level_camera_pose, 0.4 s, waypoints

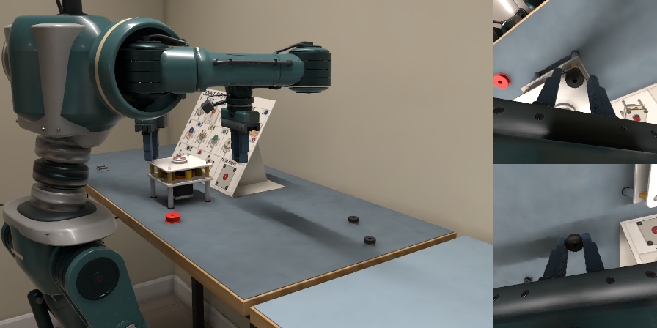R -16 308 1313, 0 100 0, -55 0 84, 23. L -262 330 1436, 0 100 0, 18 0 98, 39. Base. Camera 455, 0 24 97, 100 0 0
R496577578500600500445500584023 L435582609500600500518500598039 B500500500

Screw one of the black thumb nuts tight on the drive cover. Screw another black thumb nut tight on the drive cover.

R496577578500600500445500584012 L435582609501600500513500599039
